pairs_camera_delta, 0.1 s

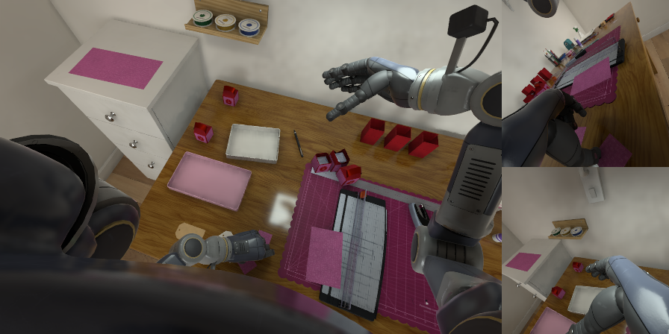R 155 -141 428, -81 23 54, 14 -82 55, 96, tips 15 -12 123, 21 106 124, 4 106 125, -13 107 122, -28 104 102. L 24 259 651, 28 41 87, -95 26 19, 36, tips 14 -13 124, 15 -83 125, 6 -44 74, -10 -40 66, -21 -39 60. Camera 1472, 0 -46 -89

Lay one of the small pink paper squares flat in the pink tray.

R: position x=+0 y=+0 z=+0 rotation rx=+0.0 ry=+0.1 rz=+0.0 | L: position x=-9 y=+24 z=-16 rotation rx=+1.2 ry=+7.1 rz=-4.7 grip=-1 thumb thumb_x=+2 thumb_y=+0 thumb_z=+0 index index_x=+0 index_y=+0 index_z=+0 middle middle_x=+0 middle_y=+0 middle_z=-1 little little_x=+0 little_y=+0 little_z=+0
